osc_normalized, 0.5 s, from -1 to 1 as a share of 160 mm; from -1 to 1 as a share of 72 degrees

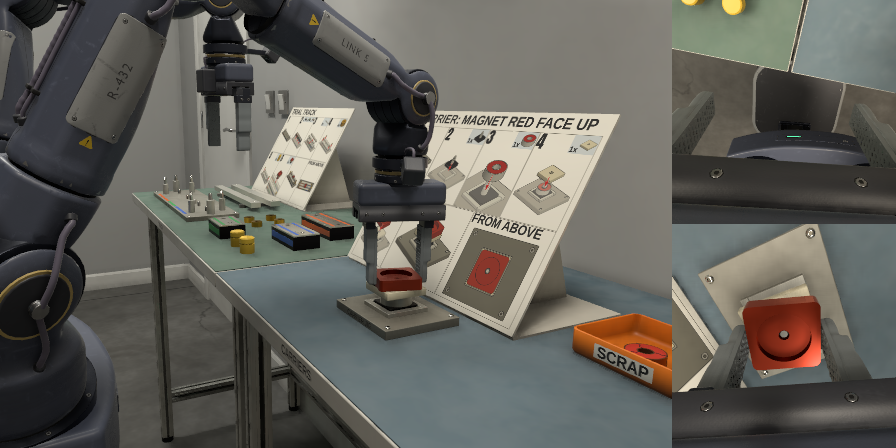R 503 -230 60, 0 0 -100, -91 41 0, 56. L 415 106 215, 0 0 -100, 0 -100 0, 110. Camera 36 -797 275, 54 82 -20, 84 -55 1

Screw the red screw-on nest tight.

[0.006, -0.003, 0.000, -0.001, 0.001, -0.051, 0.17, 0.000, 0.000, 0.000, 0.000, 0.000, 0.000, -1.00]
